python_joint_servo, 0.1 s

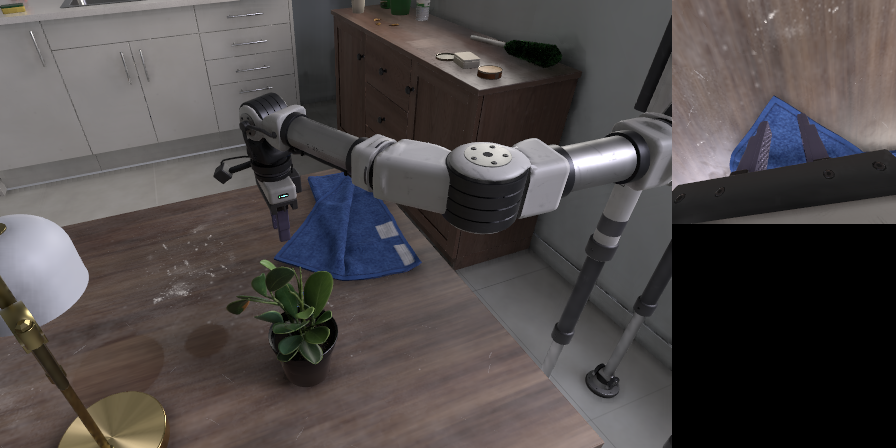R joints -4 89 88 67 91 91 115, 793 -318 814, -1 0 -100, 3 -100 0, 34. Torso joints 560. Camera 914 357 1321, -26 -76 -60, -94 35 -3
arm.servo_j([-0.066, 1.548, 1.544, 1.170, 1.591, 1.589, 2.005])
arm.gripper.move(0.034)
torso.move(0.560)

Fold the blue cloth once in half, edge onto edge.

arm.servo_j([-0.076, 1.546, 1.548, 1.148, 1.593, 1.585, 2.079])
